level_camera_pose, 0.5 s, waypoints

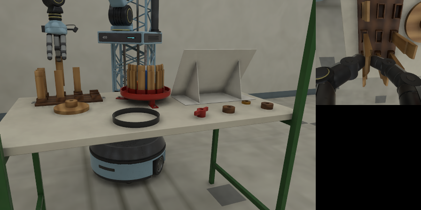R -495 111 1224, 2 100 -7, 31 -7 -95, 4, tips 0 -16 175, 30 111 167, 0 11 177, -30 112 167. Base. Camera 1063, 0 28 96, 100 -2 0
R376528556502600493531493405004t500500500i500500500m500500500r500500500 B500500500

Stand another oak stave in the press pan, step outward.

R397519549499600494481494402000t500509496i500486508m500485493r500486508
